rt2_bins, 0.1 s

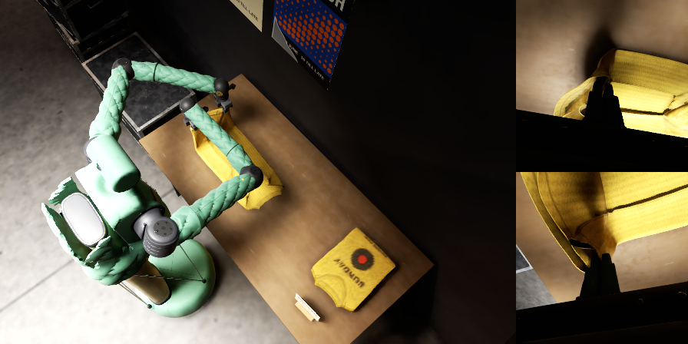R 565 329 181, 0 1 -100, -5 -100 -1, 3. L 764 317 181, 0 0 -100, -4 -100 0, 3. Base. Camera 95 -910 2184, 26 36 -90, 78 -62 -3

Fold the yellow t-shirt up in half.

0 128 116 134 128 128 128 243 127 116 133 128 128 128 255 128 128 128
